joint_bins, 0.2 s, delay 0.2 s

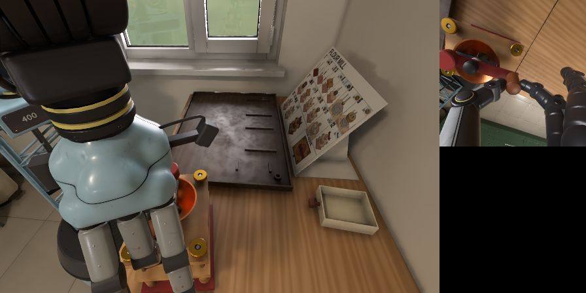R joints -13 33 -27 96 17 54 15, 747 -86 1091, 2 -2 -100, 82 -58 3, 20, tips 0 -22 175, 30 96 176, 0 21 177, -30 96 176. Torso joints 554. Camera 912 -141 1364, -46 60 -66, 81 59 -3

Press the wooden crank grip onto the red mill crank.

128 129 128 128 128 128 128 9 128 128 128 128 128 128 128 128 128 128 128 128 128
